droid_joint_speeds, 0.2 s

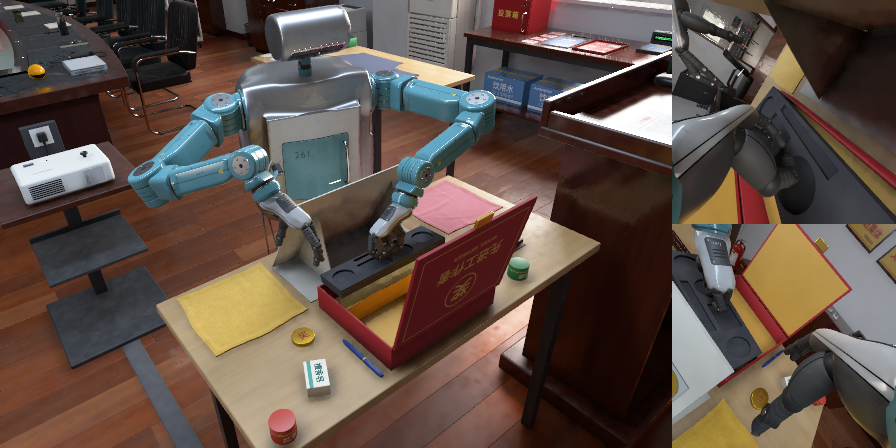R joints 79 47 -59 109 67 -75 22, 538 -162 203, 0 0 -100, 82 57 0, 96, tips 15 -12 123, 21 106 124, 4 106 125. L joints 99 36 -104 103 80 -40 -10, 515 69 102, 19 9 -98, -23 97 5, 6, tips 18 -32 107, 18 -61 108, 6 -45 62. Torso joints 260. Base. Camera 1459 -349 854, -81 24 -53, 32 95 -5

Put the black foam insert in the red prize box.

[0.00, 0.00, 0.00, 0.00, 0.00, 0.00, 0.00, 0.00, 0.000, 0.000, 0.000, 0.000, 0.000, 0.000, 0.000, 0.000, 0.000, -0.04, -0.02, 0.06, -0.14, 0.31, -0.06, -0.07, 1.00, 0.000, 0.000, 0.000, 0.000, 0.000, 0.000, 0.000, 0.000, 0.000, 0.000, 0.000, 0.000, 0.00]
